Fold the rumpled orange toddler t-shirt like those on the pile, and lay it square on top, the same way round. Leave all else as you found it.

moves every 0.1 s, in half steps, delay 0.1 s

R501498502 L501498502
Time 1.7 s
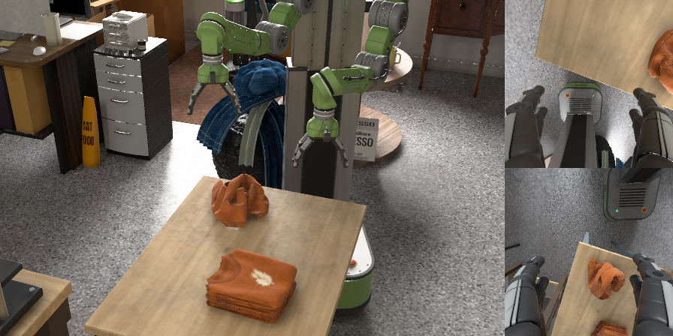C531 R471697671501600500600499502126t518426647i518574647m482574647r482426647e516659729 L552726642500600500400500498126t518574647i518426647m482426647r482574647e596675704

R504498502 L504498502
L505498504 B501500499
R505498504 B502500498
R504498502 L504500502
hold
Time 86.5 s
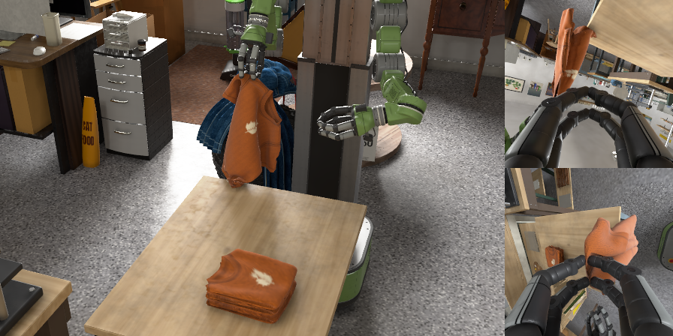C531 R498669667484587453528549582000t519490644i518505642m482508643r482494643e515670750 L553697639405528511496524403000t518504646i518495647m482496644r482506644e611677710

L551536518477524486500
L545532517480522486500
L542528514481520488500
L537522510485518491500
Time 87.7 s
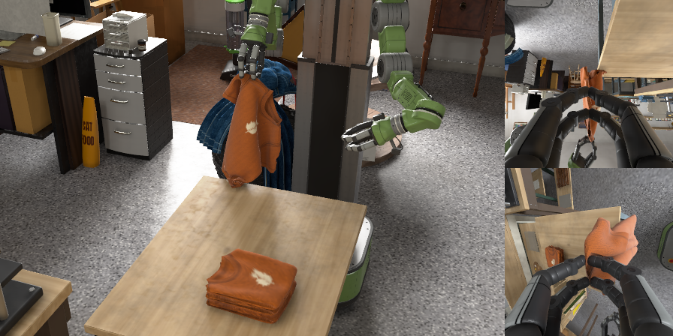C531 R498669667484587453528549582000t519490644i518505642m482508643r482494643e515670750 L573712646418550529467500406000t518504646i518495647m482496644r482506644e614675705

hold
hold
hold
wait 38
L490500506501500502500t501475484i500536474m500529481r500471481
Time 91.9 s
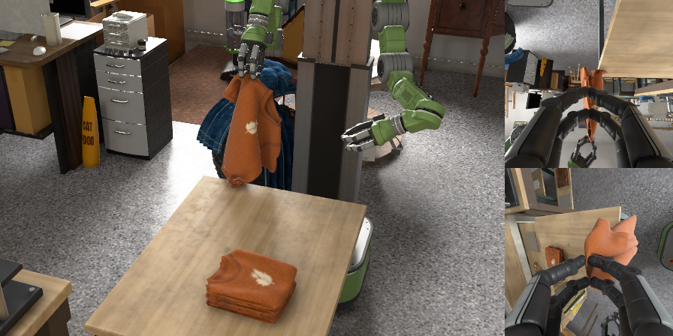C531 R498669667484587453528549582000t519490644i518505642m482508643r482494643e515670750 L572712646418550529467500406000t518504646i518495647m482496644r482506644e614675705

L478504511500500504500t501484490i500526484m500520489r500479489
L465510516501500506500t500501498i500504496m500501499r500498499
L456512520502500508500t500504500i500497499m500496502r500503502
L451512520502500508500t500509500i500491500m500490502r500508502
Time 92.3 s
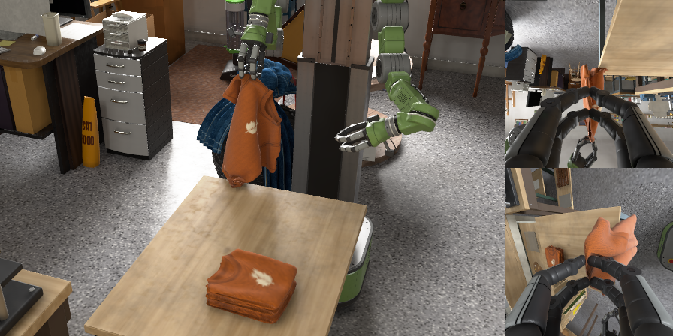C531 R498669667484587453528549582000t519490644i518505642m482508643r482494643e515670750 L567713648417547529467500406000t518507646i518495646m482494645r482507645e613676706

L450514521502498508500t500504501i500495501m500495502r500504502
L452512522503498510500t500508501i500491501m500492501r500508501
L454512524503500510500t500503500i500496500m500497500r500503500
L454510521503500510500t500507500i500492500m500492500r500508500
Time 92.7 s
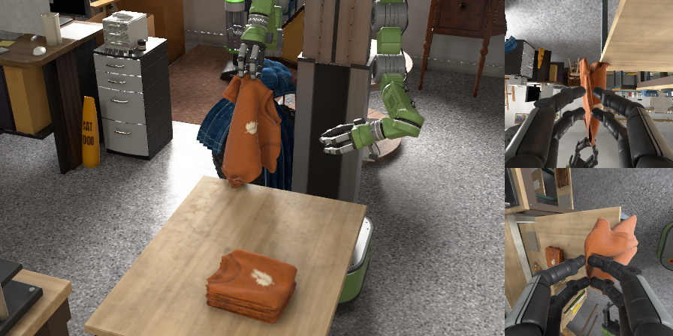C531 R498669667484587453529549582000t519490644i518505642m482508643r482494643e515670750 L557716652414541530467500406012t518515647i518486647m482486647r482514647e611677709

L454512521503498510500t500501500i500498500m500498500r500502500
L451512520502498511500t500506500i500494500m500494500r500506500
L451512520502500508500t500502500i500498500m500498500r500502500
L461512517501500506500t500507500i500493500m500492500r500508500
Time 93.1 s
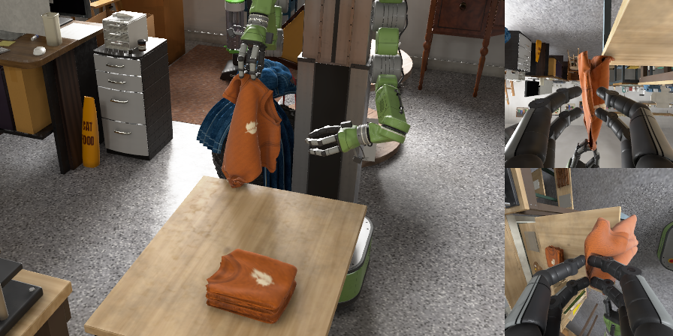C531 R498669667484587453528549582000t519490644i518505642m482508643r482494643e515670750 L546719656411534531467500406023t518520647i518481647m482481646r482519647e609678711

L471510513501498506500t500511500i500489500m500488500r500512500
L485506509t500515500i500484500m500484500r500516500
Lt500514500i500485500m500485500r500515500
hold
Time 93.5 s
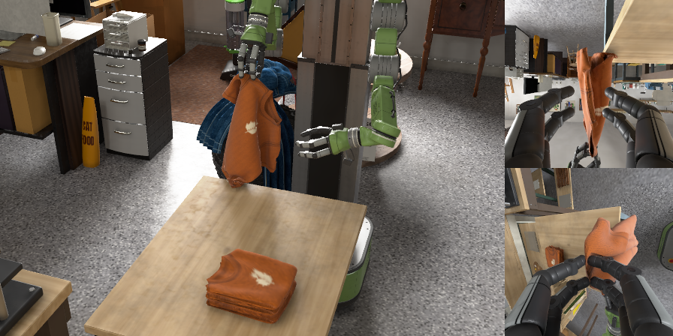C531 R498669667484587453529549582000t519490644i518505642m482508643r482494643e515670750 L541720658410531531467500405049t518533647i518468647m482467647r482532647e607679712

hold
hold
hold
Li500499500
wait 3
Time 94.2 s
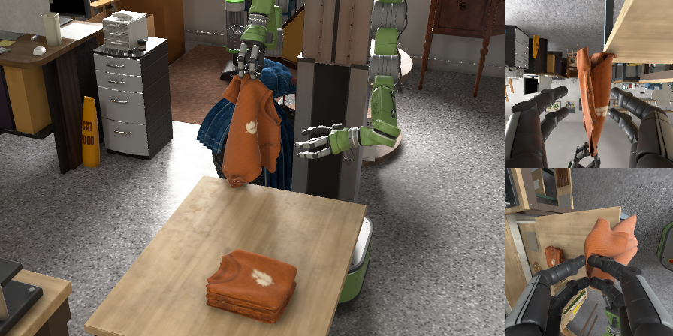C531 R498669667484587453529549582000t519490644i518505642m482508643r482494643e515670750 L541720658410531531468500405063t518539647i518460647m482460647r482540647e607679712

hold
hold
hold
hold
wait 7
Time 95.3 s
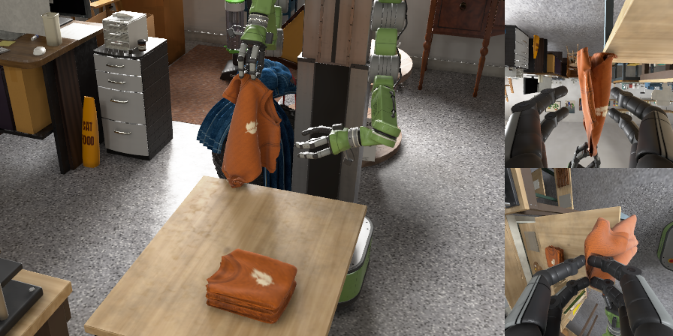C531 R498669667484587453529549582000t519490644i518505642m482508643r482494643e515670750 L541720658410531531468500405063t518539647i518460647m482460647r482540647e607679712

hold
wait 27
L498500501m500501500
L491500505
L482500509t500499500i500501500r500499500
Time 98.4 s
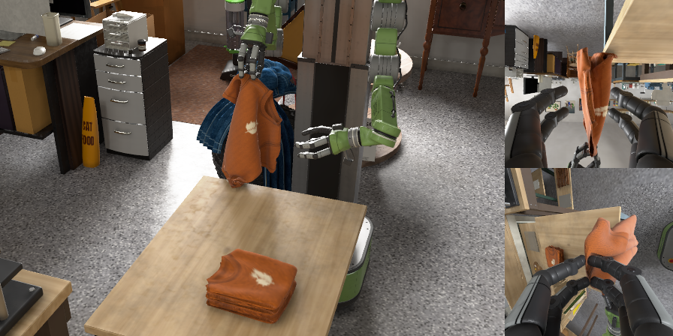C531 R498669667484587453529549582000t519490644i518505642m482508643r482494643e515670750 L541720658410531531468500405063t518539647i518460647m482460647r482540647e607679712

L472502512t500495499i500506499m500506499r500494499
L465504512t500498500i500502500m500502500r500498500
L460502515t500497500i500505500m500505500r500495500
L460502515t500499500i500501500m500500501r500499500
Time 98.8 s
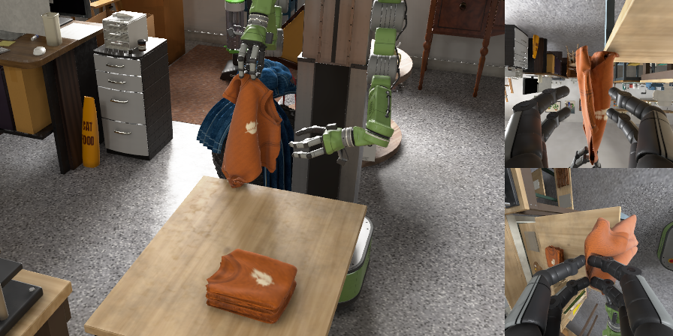C531 R498669667484587453529549582000t519490644i518505642m482508643r482494643e515670750 L535721659410531531467500405056t518536646i518464646m482464646r482536646e606679713

L461504517t500496499i500506499m500506499r500494499
L461506517500500500500t500498500i500501500m500501500r500499500
L459508518t500496500i500505500m500505500r500495500
L460508519t500500501i500500501m500500501r500500501
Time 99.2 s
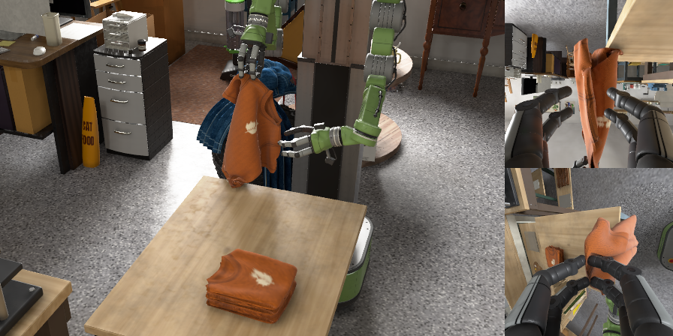C531 R498669667484587453529549582000t519490644i518505642m482508643r482494643e515670750 L527722662410531531467500406050t518533646i518467646m482468646r482533646e604679714

L467506515m500499500
L476504510t500501500r500502500
L487500506i500499500m500499500
hold
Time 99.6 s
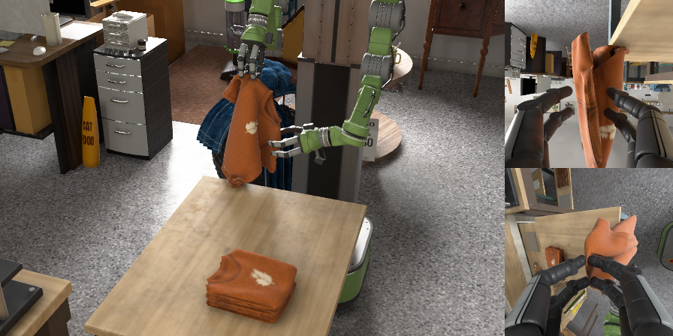C531 R498669667484587453529549582000t519490644i518505642m482508643r482494643e515670750 L520724665410531531467500406049t518533647i518468647m482467647r482532647e602679714

hold
Lt500497500i500503500m500503500r500497500
Lt500491500i500509500m500508500r500492500
Lt500497500i500502500m500502500r500498500
Lt500492498i500512497m500512497r500488497
